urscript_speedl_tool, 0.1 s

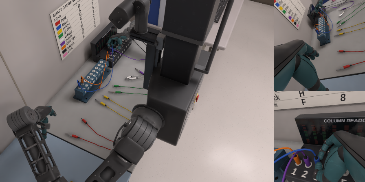R -127 1075 1276, -29 75 -59, -90 -1 43, 2, tips 18 34 107, 20 56 108, 7 45 62, -10 43 55. L -350 922 590, 0 100 0, -10 0 -100, 96, tips 15 12 123, 21 -106 124, 4 -106 125, -13 -107 122. Base. Camera 1148, 3 76 65, 100 -3 0

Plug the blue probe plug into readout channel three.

speedl(in_tool([-0.013, -0.003, 0.025, 0.00, 0.00, 0.00]), a=5) # right
rq_move(254) # right
set_thumb([0.002, 0.010, -0.011]) # right
set_index([0.005, -0.018, -0.010]) # right
set_middle([0.000, 0.000, 0.000]) # right
set_ring([0.000, 0.000, 0.000]) # right
speedl(in_tool([0.000, 0.000, 0.000, 0.00, 0.00, 0.00]), a=5) # left
rq_move(0) # left
set_thumb([0.000, 0.000, 0.000]) # left
set_index([0.000, 0.000, 0.000]) # left
set_middle([0.000, 0.000, 0.000]) # left
set_ring([0.000, 0.000, 0.000]) # left
set_base([0.000, 0.000, 0.00])
